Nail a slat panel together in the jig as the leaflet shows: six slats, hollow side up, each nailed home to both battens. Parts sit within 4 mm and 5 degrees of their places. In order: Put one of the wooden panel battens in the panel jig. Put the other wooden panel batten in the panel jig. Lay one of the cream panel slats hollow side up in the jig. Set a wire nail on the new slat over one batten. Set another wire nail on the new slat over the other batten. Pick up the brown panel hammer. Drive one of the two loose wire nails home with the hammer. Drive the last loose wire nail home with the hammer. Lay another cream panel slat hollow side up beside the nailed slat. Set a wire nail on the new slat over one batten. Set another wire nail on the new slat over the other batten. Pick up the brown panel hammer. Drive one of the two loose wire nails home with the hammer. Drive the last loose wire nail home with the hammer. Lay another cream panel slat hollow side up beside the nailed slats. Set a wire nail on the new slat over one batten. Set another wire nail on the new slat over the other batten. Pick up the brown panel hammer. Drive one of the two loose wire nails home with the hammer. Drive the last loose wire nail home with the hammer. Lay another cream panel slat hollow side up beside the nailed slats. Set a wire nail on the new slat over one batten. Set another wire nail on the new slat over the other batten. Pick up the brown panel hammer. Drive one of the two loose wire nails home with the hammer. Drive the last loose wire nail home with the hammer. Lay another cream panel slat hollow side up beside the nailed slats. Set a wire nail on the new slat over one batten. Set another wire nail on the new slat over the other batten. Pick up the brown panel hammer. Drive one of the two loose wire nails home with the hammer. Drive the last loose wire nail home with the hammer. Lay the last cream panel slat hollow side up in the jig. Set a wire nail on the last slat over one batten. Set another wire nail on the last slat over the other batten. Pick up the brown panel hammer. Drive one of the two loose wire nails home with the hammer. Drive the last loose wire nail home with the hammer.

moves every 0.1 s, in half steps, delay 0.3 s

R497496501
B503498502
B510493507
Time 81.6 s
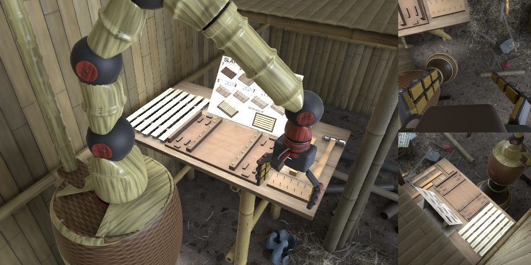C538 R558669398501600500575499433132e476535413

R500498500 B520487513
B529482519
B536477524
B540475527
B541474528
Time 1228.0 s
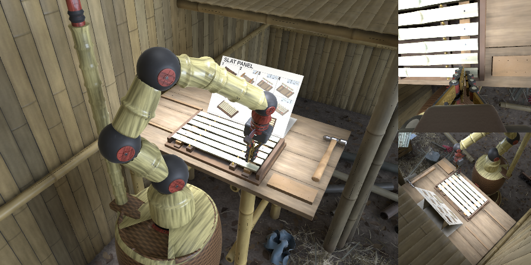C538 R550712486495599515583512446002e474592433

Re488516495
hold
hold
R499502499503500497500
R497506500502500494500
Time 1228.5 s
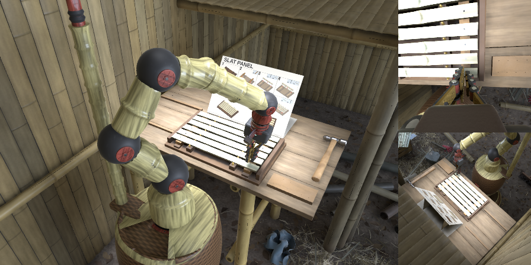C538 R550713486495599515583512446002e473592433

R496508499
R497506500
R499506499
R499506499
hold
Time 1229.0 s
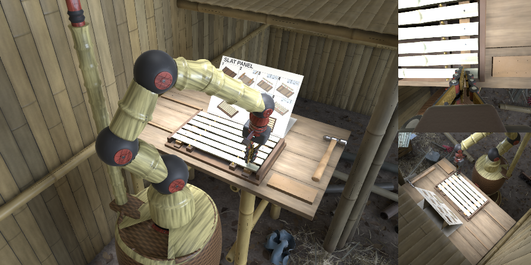C538 R550714486498599516583511446002e472593432

R499506499
Re496510499
hold
hold
hold
hold
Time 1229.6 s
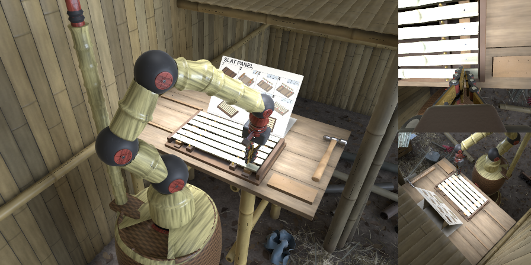C538 R550715486498599516583511446002e472593432

R499506499504500504500
R499508499506500508500
R497508497506500511500
R497510497508500512500
R494510498509500514500
R494510498509500514500
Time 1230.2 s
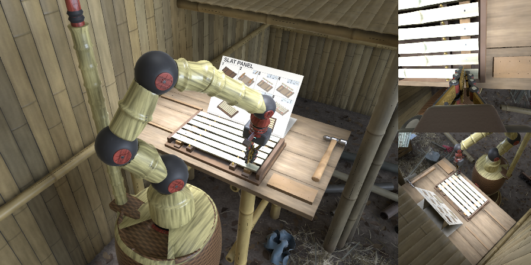C538 R550715486495598518583514446002e473594433

R494510498508500512500
R496510499506500511500
hold
R493510499
hold
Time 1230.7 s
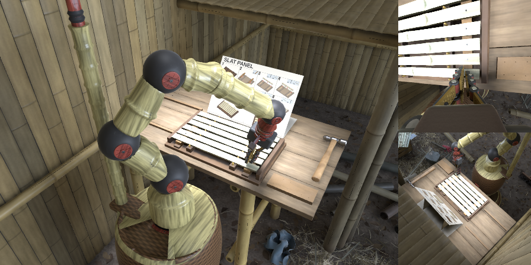C538 R550715485486596525581526448002e478594435

hold
hold
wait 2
R493512499503500505500
R493512499506500511500
R493514499508500512500
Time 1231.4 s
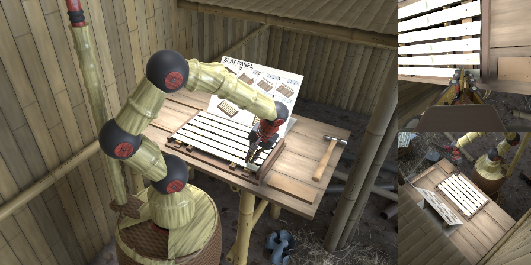C538 R550715485484595526580528448002e479594435

R493516499509500514500
R493516499508500512500
R493518499506500511500
hold
hold
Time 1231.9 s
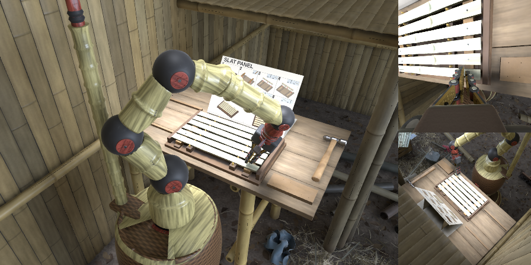C538 R550715485476592532578538450003e483595436

hold
hold
R490516499500500503500
hold
hold
R490518499503500505500
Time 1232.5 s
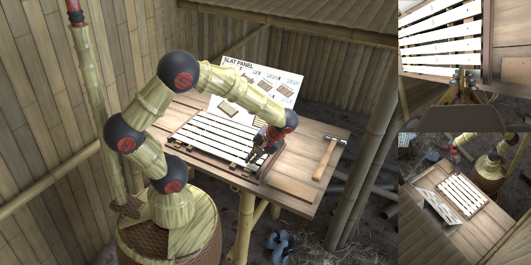C538 R551715485473590533577541451003e486595437

R492518501505500510500
R493520499507500514500
R493520499508500515500
R493520499509500514500
R492520501508500512500
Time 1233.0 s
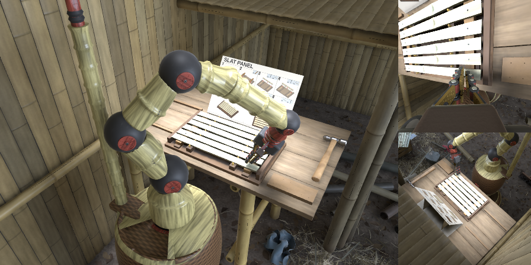C538 R551715485471589535575544451003e488595437

R489522501506500511500
R489522501506500511500
hold
Re507516504
hold
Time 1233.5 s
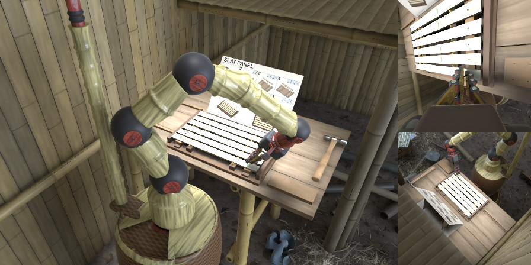C538 R551716484462583541570555455003e496597438

hold
R486520504499500501500
hold
hold
R486524504
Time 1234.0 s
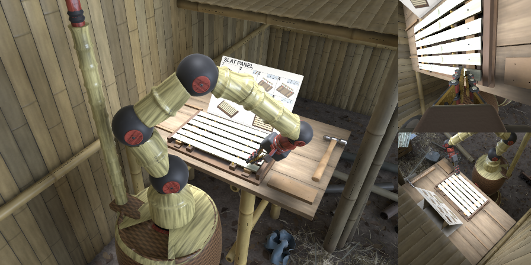C538 R552716484459580543568558456003e498598438

R485526502
hold
hold
R486528504
hold
R486526504
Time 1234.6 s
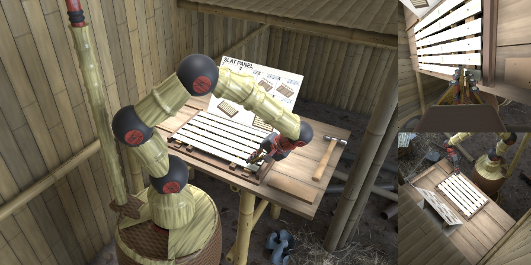C538 R552716484459580543568559456003e498598438

hold
hold
hold
hold
hold
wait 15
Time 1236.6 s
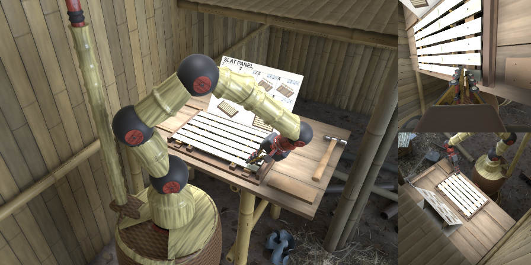C538 R552716484458580543568559456003e498599438

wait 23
R487516502
R490512502
R492506501501500501500
R493502502
R493502502
hold
hold
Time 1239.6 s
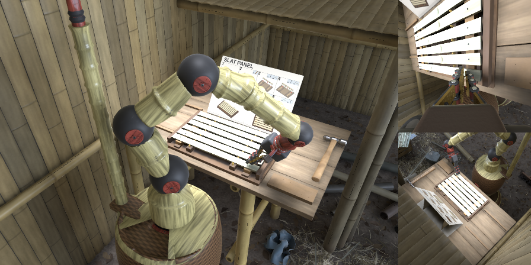C538 R552716484458580543568559456003e498599438

R494500500
R494500500500500500514
R494500500500500500506
hold
hold
hold
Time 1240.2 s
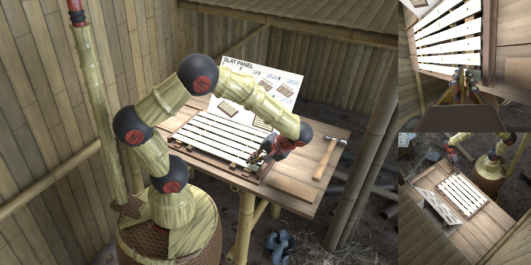C538 R552716484459581543568558456003e498598438

hold
hold
hold
R502486494
R508470491
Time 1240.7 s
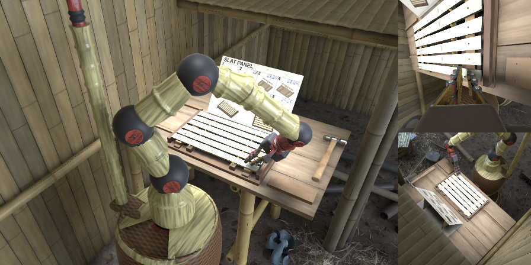C538 R551717484458580543568559456012e498598438

R511450488
R506442490499500499488
R494456500490498491500
R481480513478496483500
R473498522472496478500
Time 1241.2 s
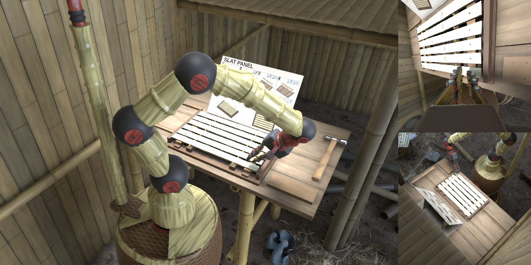C538 R553710482459580543568559456012e496597437

R469506523470496476500
R466510523470496476500
R462512525472496475500
R444518533474498472500
R425524540477498472500
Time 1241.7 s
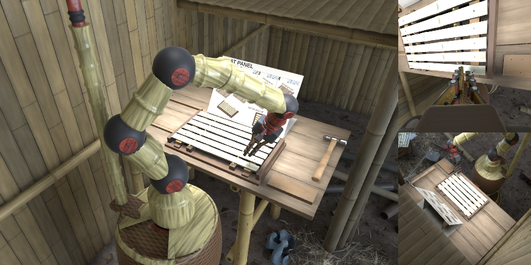C538 R548707487472593523578536448000e483593437

R424526537483500474500
R441526531487500478500
R467528516494500489500
R485532505
R498526499502500501500
